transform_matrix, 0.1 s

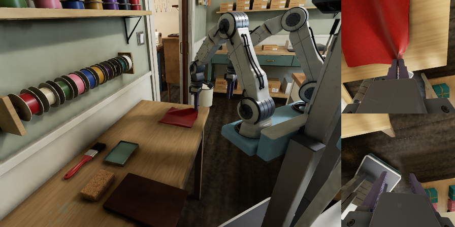R 629 -12 93, 0 0 -100, 49 -87 0, 50. L 654 213 51, 0 0 -100, 63 -78 0, 3. Camera -152 741 537, 80 -36 -48, -43 -90 -4
right matrix: 0.870 0.493 -0.005 0.629 0.493 -0.870 0.002 -0.012 -0.003 -0.004 -1.000 0.093; gripper: 0.050
left matrix: 0.776 0.630 -0.003 0.654 0.630 -0.776 -0.002 0.213 -0.003 0.000 -1.000 0.051; gripper: 0.003

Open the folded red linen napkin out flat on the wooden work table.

right matrix: 0.870 0.493 -0.005 0.629 0.493 -0.870 0.002 -0.011 -0.003 -0.004 -1.000 0.094
left matrix: 0.776 0.624 0.088 0.655 0.630 -0.769 -0.109 0.212 0.000 0.140 -0.990 0.051; gripper: 0.001
